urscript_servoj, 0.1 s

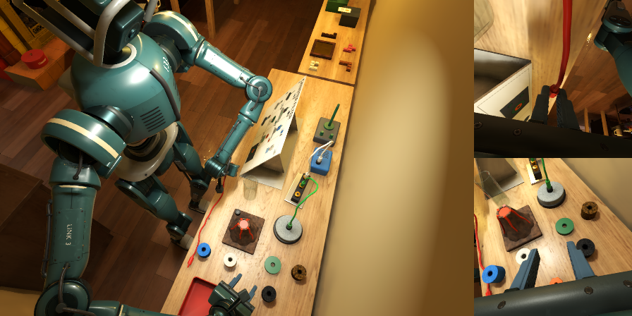R joints 59 65 -85 76 135 -52 -90, 488 -320 155, 20 68 -70, 96 -28 0, 44. L joints 70 2 -125 97 72 -92 16, 271 94 56, 1 56 -83, -100 2 0, 13. Torso joints 494. Base. Camera 505 -407 996, -20 50 -85, 94 35 -1
servoj([1.0358, 1.1314, -1.4919, 1.3289, 2.3477, -0.9119, -1.5792]) # right
rq_move(153) # right
servoj([1.2152, 0.0332, -2.1897, 1.6882, 1.2511, -1.6024, 0.2749]) # left
rq_move(225) # left
set_torso([0.494])
set_base([0.000, 0.000, 0.0000])

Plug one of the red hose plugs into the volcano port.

servoj([1.0361, 1.1316, -1.4921, 1.3295, 2.3470, -0.9115, -1.5783]) # right
servoj([1.2703, 0.1123, -2.1414, 1.8278, 1.2370, -1.5623, 0.2961]) # left
rq_move(255) # left
